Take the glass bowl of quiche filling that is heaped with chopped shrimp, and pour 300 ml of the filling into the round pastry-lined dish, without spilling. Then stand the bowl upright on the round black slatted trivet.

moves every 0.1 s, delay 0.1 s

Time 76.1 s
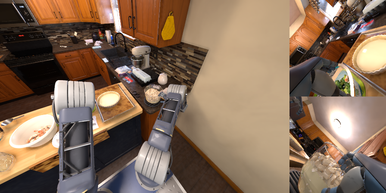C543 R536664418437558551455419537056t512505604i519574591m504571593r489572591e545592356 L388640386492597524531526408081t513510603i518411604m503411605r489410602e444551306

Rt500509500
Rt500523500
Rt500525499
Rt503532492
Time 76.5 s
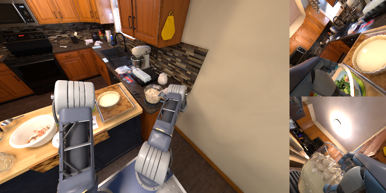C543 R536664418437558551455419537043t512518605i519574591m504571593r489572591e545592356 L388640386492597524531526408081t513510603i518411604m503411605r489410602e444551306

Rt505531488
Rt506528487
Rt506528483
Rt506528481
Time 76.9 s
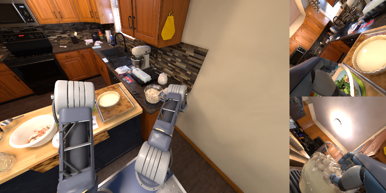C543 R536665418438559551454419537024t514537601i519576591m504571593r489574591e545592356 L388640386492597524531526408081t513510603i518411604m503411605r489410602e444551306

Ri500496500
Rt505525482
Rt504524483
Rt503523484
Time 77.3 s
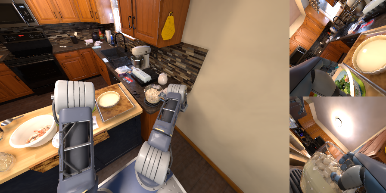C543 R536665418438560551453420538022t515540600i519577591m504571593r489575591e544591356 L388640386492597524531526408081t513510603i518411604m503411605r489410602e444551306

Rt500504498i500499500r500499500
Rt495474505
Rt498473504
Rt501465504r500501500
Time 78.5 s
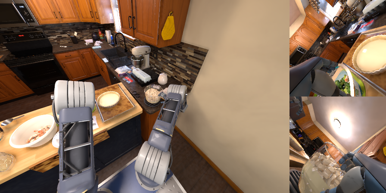C543 R536665418437558551455419537063t513499604i519578591m504571593r489576591e545592356 L388640386492597524531526408081t513510603i518411604m503411605r489410602e444551306

R501494500494500492500
R499492500492500490500
R498491501490500488500t500499500
R499491501490500487500t499499500
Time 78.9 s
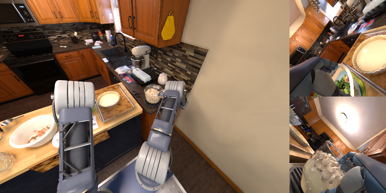C543 R536663418446571544445430545063t513499604i519577591m504571593r489575591e541586356 L388640386492597524531526408081t513510603i518411604m503411605r489410602e444551306

R499492501490500487500
R499492501491500488500t500501500
R499493500493500491500
R500495500495500494500
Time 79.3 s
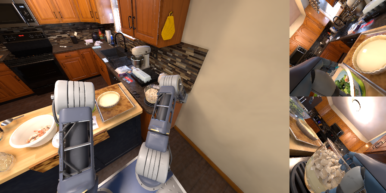C543 R536660419460585533434448554063t512499604i519577591m504571593r489575591e533576356 L388640386492597524531526408081t513510603i518411604m503411605r489410602e444551306

R500497500497500497500t500501500
hold
hold
hold
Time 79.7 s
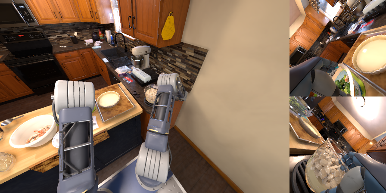C543 R536660419463588530432453556062t513500604i519577591m504571593r489575591e530574355 L388640386492597524531526408081t513510603i518411604m503411605r489410602e444551306

hold
hold
R500500499
hold
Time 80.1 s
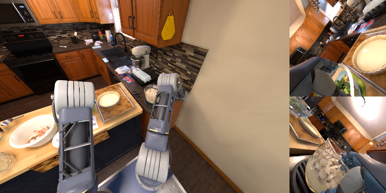C543 R536660419463588530432453556062t513500604i519577591m504571593r489575591e530574355 L388640386492597524531526408081t513510603i518411604m503411605r489410602e444551306

hold
hold
Ri500501502
Rt500498500i500503508m500502503r500501501
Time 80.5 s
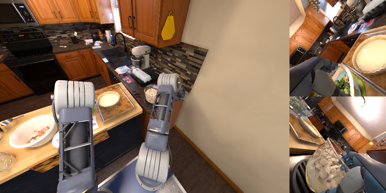C543 R536660419463588530432453556062t513500604i519577591m504571593r489575591e530574356 L388640386492597524531526408081t513510603i518411604m503411605r489410602e444551306

Rt500494500i499509512m500506507r500502504
Rt500491499i499514509m500511509r500509509
Rt500492499i499507506m499516509r500514509
Rr500511506
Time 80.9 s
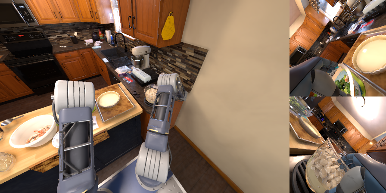C543 R536660419463588530432453556080t513493604i519590602m504580602r489581598e530574356 L388640386492597524531526408081t513510603i518411604m503411605r489410602e444551306

hold
hold
hold
Rt500504501i499495501m500495499r500494501
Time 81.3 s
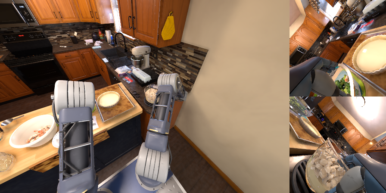C543 R536660419463588530432453556081t512490603i518589604m503590606r489590602e530574356 L388640386492597524531526408081t513510603i518411604m503411605r489410602e444551306

hold
Rt500507501i500494501m500496500r500494500
Rt500507500i500494500m500494500r500496500
Rm500494500r500496500
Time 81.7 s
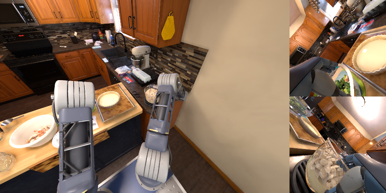C543 R536660419463588530432453556076t513495604i518583605m503585605r489583602e530574356 L388640386492597524531526408081t513510603i518411604m503411605r489410602e444551306

Rt500505500i500496500m500495500r500495500
Rt500506500i500495500m500495500r500495500
Rt500506500i500495500m500495500r500495500
Rt500506500i500495500m500495500r500495500
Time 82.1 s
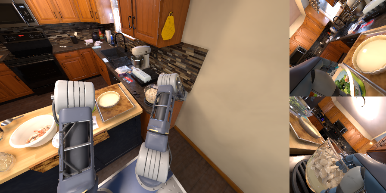C543 R536660419463588530432453556063t513502604i518577605m503578605r489578602e530574356 L388640386492597524531526408081t513510603i518411604m503411605r489410602e444551306

Rt500505500i500495500m500495500r500495500
Rt500505500i500495500m500495500r500495500
Rt500505500i500495500m500495500r500495500
Rt500505500i500495500m500495500r500495500
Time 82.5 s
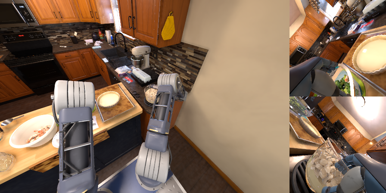C543 R536660419463588530432453556050t513508604i518570605m503572605r489572602e530574356 L388640386492597524531526408081t513510603i518411604m503411605r489410602e444551306

Rt500505500i500495500m500495500r500495500
Rt500504500i500495500m500495500r500495500
Rt500504500i500495500m500495500r500495500
Rt500504500i500495500m500495500r500495500
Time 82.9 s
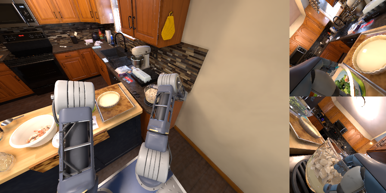C543 R536660419463588530432453556039t513514604i517565605m503566605r489566602e530574356 L388640386492597524531526408081t513510603i518411604m503411605r489410602e444551306

Rt500504500i500495500m500495500r500495500
Rt500504500i500495500m500495500r500495500
Rt500504500i500495500m500495500r500495500
Rt500504500i500495500m500495500r500495500
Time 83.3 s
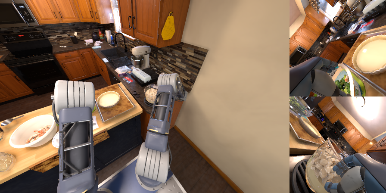C543 R536660419463588530432453556029t513518604i517559605m503560605r489560602e530574356 L388640386492597524531526408081t513510603i518411604m503411605r489410602e444551306

Rt500504500i500495500m500495500r500495500
Rt500504500i500495500m500495500r500495500
Rt500504500i500495500m500495500r500495500
Rt500504500i500494500m500495500r500495500
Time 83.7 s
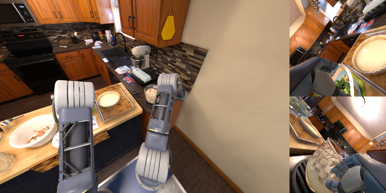C543 R536660419463588530432453556019t513522604i517553605m503554605r489554602e530574356 L388640386492597524531526408081t513510603i518411604m503411605r489410602e444551306

Rt500504500i500494500m500495500r500494500
Rt500505500i500494500m500495500r500494500
R500499498t500505500i500499500m500495500r500494500
Rt500505500i500500499m500495500r500494500
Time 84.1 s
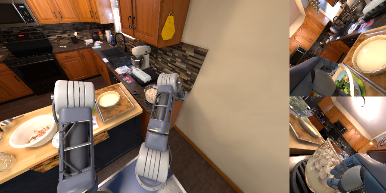C543 R536660419463588530432453556008t513527605i518548606m503548605r489547603e530574356 L388640386492597524531526408081t513510603i518411604m503411605r489410602e444551306

Rt500505500m500495500r500499499
R501499498t500506498i500494498m500499499r501497499
Rt502519492i499486495m500496497r501494497
Rt504530483i499480491m501491494r501492497
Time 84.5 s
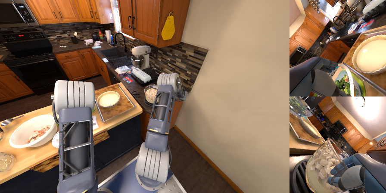C543 R536660419463588530432453556003t513531605i518546605m503545605r489547603e530574355 L388640386492597524531526408081t513510603i518411604m503411605r489410602e444551306

Rt505533480i499480490m501490494r501492496
Rt505532481r502492496
hold
Rm500490495
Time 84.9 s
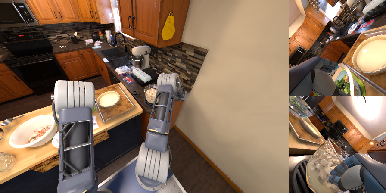C543 R536660419464588529432453556000t513533603i517544604m504544604r489546603e530574356 L388640386492597524531526408081t513510603i518411604m503411605r489410602e444551306

hold
hold
R499496500500501499500
R497494501498501497500
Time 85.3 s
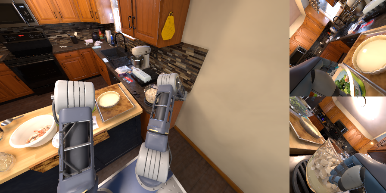C543 R536660419464589529431454556000t513533603i517544604m503544605r490546602e530574356 L388640386492597524531526408081t513510603i518411604m503411605r489410602e444551306

R495491504496500496500
R493487506495500495500
R491485508495500493500
R489484509494500492500
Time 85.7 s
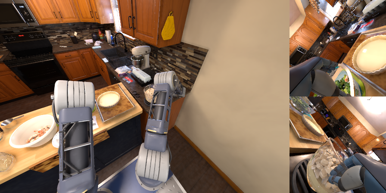C543 R534657421471593522428463559000t513532604i517544604m503543605r490545602e525571355 L388640386492597524531526408081t513510603i518411604m503411605r489410602e444551306

R488484509493500491500m501492495r500494497
R487485510493500491500
R487486510493501490500
R487486511493501490500
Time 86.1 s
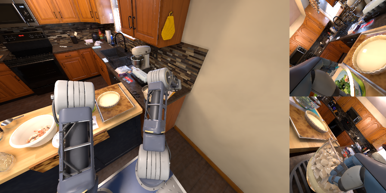C543 R530652425484598511424481562000t513532604i517544604m502543604r489545602e516567355 L388640386492597524531526408081t513510603i518411604m503411605r489410602e444551306

R487488511493500491500
R489489509494500492500
R490490508495501494500
R491490507496501495500
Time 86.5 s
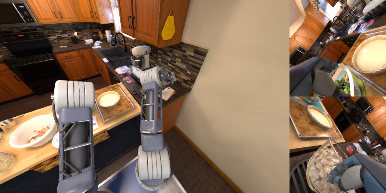C543 R525648429497600500423498564000t513532604i517544604m502544605r489545602e508566355 L388640386492597524531526408081t513510603i518411604m503411605r489410602e444551306

R493489506497500496500
R494485505499500497500
R495482504500500499500
R496480503501500500500i499480490r501494498
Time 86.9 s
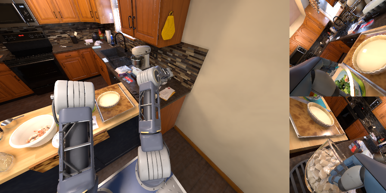C543 R522646431504600494423507564000t513532604i517544604m502543604r489545602e504567355 L388640386492597524531526408081t513510603i518411604m503411605r489410602e444551306

R496477502
R496474502
R497474501
R499479500e500497499
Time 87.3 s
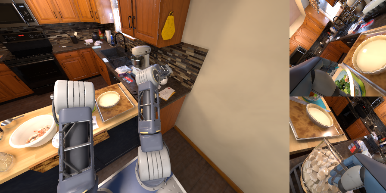C543 R521640433506600493423509563000t512530604i518543604m502543605r489546603e502566355 L388640386492597524531526408081t513510603i518411604m503411605r489410602e444551306

hold
R499492499
R500492499
hold
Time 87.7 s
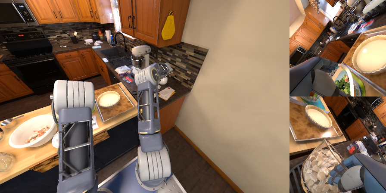C543 R520637433505600493423509563000t512530604i518543604m502543604r489546603e501565354 L388639386492597524531526408081t513510603i518411604m503411605r489410602e444551305

R500491499503500503500
Rr501492496
hold
hold
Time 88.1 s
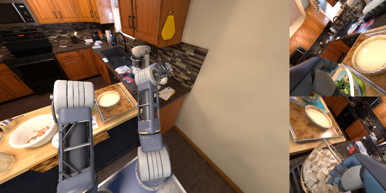C543 R521637433505600494423508563000t512530604i518543604m502543604r489546603e501565354 L388639386492597524531526408081t513510603i518411604m503411605r489410602e444551306

hold
hold
hold
hold
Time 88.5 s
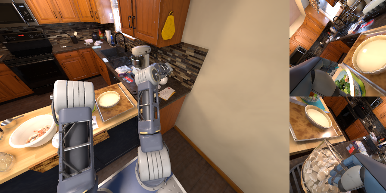C543 R521637433505600494423508564000t512530604i518543604m502543604r488545603e501565354 L388639386492597524531526408081t513510603i518411604m503411605r489410602e444551306

hold
hold
hold
hold
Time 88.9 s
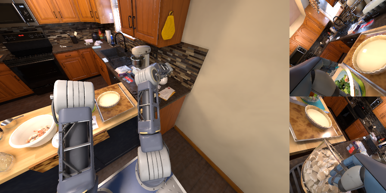C543 R521637433505600493423508564000t512530604i518543604m502543604r488545603e501565354 L388639386492597524531526408081t513510603i518411604m503411605r489410602e444551306

hold
hold
hold
R495489497
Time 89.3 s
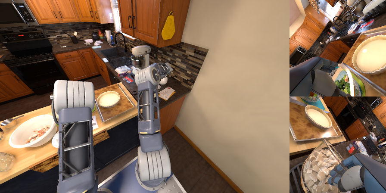C543 R521637433505600493423508564000t512530604i518543604m502543604r488545603e501565354 L388639386492597524531526408081t513510603i518411604m503411605r489410602e444551306

R490487496503499503500
R486484495504499504500
R483482494503498504500
R480480493503498504500
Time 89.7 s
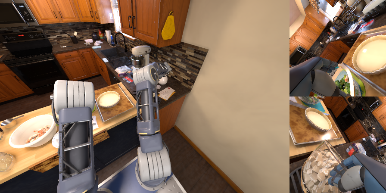C543 R516635432504600495422506563001t512530604i518543604m502543604r488545603e500563352 L388639386492597524531526408081t513510603i518411604m503411605r489410602e444551306

R477480493503498504500
R473480492503498504500
R471480492503498503500
R469480491503497503500
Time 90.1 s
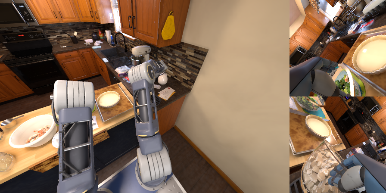C543 R506630429502600495420505560001t512529604i518543604m502543604r488545603e495558348 L388639386492597524531526408081t513510603i518411604m503411605r489410602e444551306

R467481491503497503500
R466485491503497503500
R466488490503497503500e482493490
R466490490503497503500e482495492
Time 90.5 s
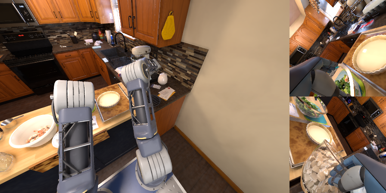C543 R491626426502600496418504557001t512529604i518543604m502543604r488545603e489553343 L388639386492597524531526408081t513510603i518411604m503411605r489410602e444551306

R466491491502497503500e486495491
R466491491502498503500e489494491
R466491491503498502500e490494492
R466492491503497502500e490495492
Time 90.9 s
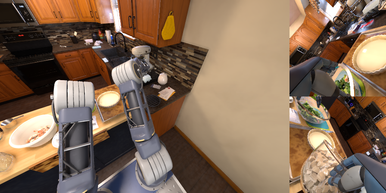C543 R476626422502600496416503554001t512529604i518543604m502543604r488545603e481552339 L388639386492597524531526408081t513510603i518411604m503411605r489410602e444551306

R465492491502497503500e489497493
R465493491502498503500e489498494
R465494491502497502500e490499494
R467494492502497502500e491499495
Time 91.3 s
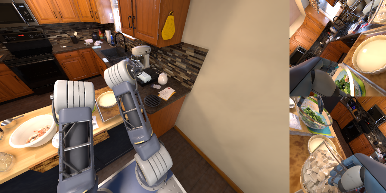C543 R461626419502600496413504550001t512529604i518543604m502543604r488545603e474551335 L388640386492597524531526408081t513510603i518411604m503411605r489410602e444551306

R469494493502498503500e491500497
R472495493502498503500e491501496
R475495493503498502500e491501497
R479495494e494500499
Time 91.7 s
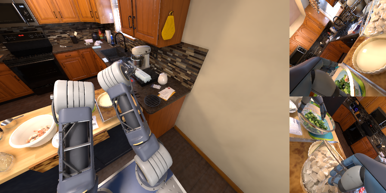C543 R448628417503600496412504547001t512529604i518543604m502543604r488545603e469552333 L388639386492597524531526408081t513510603i518411604m503411605r489410602e444551306

R481494495502499502500e496500500
R483494496e498501501
R487494497502499502500e500500502
R493493498e502499502
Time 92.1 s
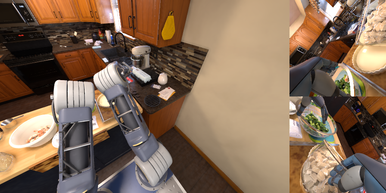C543 R440629415504600496411505545001t512529604i518543604m502543604r488545603e465553332 L388640386492597524531526408081t513510603i518411604m503411605r489410602e444551306

Re504499502
Re504499502
Re504499502
Re504499502
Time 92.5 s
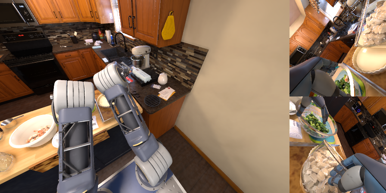C543 R439629415504600496411506545001t512529604i518543604m502543604r488545603e465553332 L388639386492597524531526408081t513510603i518411604m503411605r489410602e444551306

Re504499502
R500491498e503498502
R500490498e504497503
Re503498502
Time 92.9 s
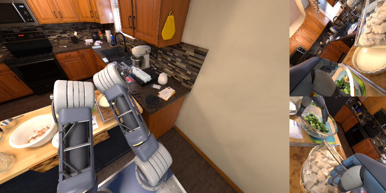C543 R439629415504600496411506545001t512529604i518543604m502543604r488545603e465553332 L388639386492597524531526408081t513510603i518411604m503411605r489410602e444551306

Re504499503
R500492499e504500503
Re504499503
Re504499503
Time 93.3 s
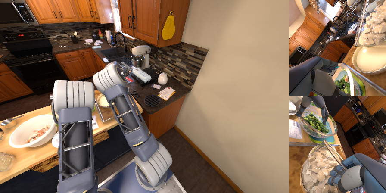C543 R439628415504600496411506545001t512529604i518543604m502543604r488545603e465553331 L388639386492597524531526408081t513510603i518411604m503411605r489410602e444551306

Re504499503
Re504499503
Re504499503
Re504499503
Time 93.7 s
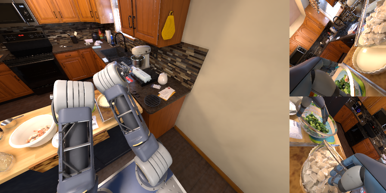C543 R439628415504600496411506545001t512529604i518543604m502543604r488545603e465553331 L388639386492597524531526408081t513510603i518411604m503411605r489410602e444551306

Re504499503
Re504499503
Re504499503
Re504499503
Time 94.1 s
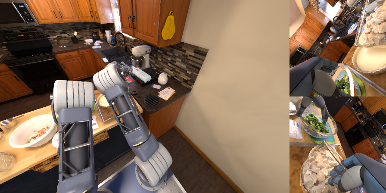C543 R439628415504600496411506545001t512529604i518543604m502543604r488545603e465553331 L388639386492597524531526408081t513510603i518411604m503411605r489410602e444551306

Re504499503
Re504499503
R500492499501500502500e502499503
R499492500501500501500e501500504
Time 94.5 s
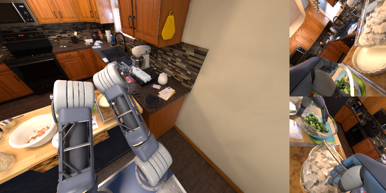C543 R439628415505600496411506545001t512529604i518543604m502543604r488545603e465553331 L388639386492597524531526408081t513510603i518411604m503411605r489410602e444551306

R498492500500500499500e501501504
R497492500500500498500e500502504
R497491501500501498500e500503505
R496491501500500498500e501502505
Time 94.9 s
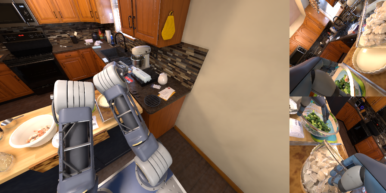C543 R438629415510599493411512544001t512529604i518543604m502543604r488545603e464554332 L388640386492597524531526408081t513510603i518411604m503411605r489410602e444551306

R497492501500500499500e501502505
R497492500501500500500e499503504
R497492500501500500500e498503504
R497492500501500499500e499502504
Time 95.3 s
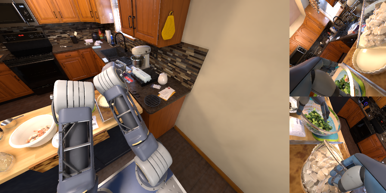C543 R437629416515598490412517544001t512530604i518543604m502543604r488545603e463556334 L388639386492597524531526408081t513510603i518411604m503411605r489410602e444551306

R498492500501500500500e499502504
R499492500501500500500e499502504
R498492500501500500500e500502504
R498492500501500500500e500501504
